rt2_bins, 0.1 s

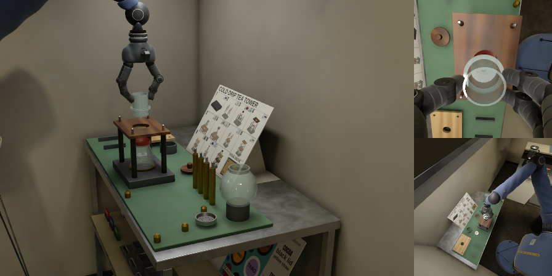R 652 -52 296, 0 0 -100, -99 -16 0, 48, tips 0 -35 176, 15 35 178, -15 34 178. Base. Camera 482 -1605 643, 24 92 -31, 97 -25 1

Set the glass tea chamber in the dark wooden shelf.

0 127 127 124 128 128 128 200 128 128 128 128 128 128 128 128 128 128 128 128
